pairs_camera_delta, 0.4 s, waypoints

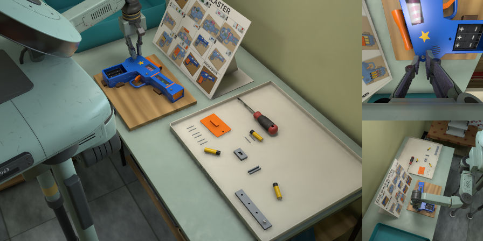R -168 -256 1572, 2 71 71, -88 35 -33, 14. Base. Camera 1004, -3 -71 -71

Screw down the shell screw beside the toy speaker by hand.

position x=-4 y=+4 z=-4 rotation rx=-1.0 ry=-38.2 rz=-38.3
